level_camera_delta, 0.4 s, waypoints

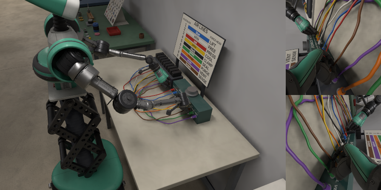R 259 943 1070, 52 84 14, -37 7 93, 0, tips 17 35 107, 19 55 109, 7 44 65, -10 42 58, -22 41 52. L 160 944 1341, 49 82 30, -33 -15 93, 0, tips 17 -36 107, 18 -56 109, 6 -45 64, -10 -42 57, -22 -42 51. Base. Camera 982, 0 61 79, 100 0 0

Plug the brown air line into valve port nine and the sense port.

R498493499500500501511t500494500i499510499m499500508r500498507l500499504 L498491499500499500512t500508500i499491498m500502510r500502506l500502505 B500500500
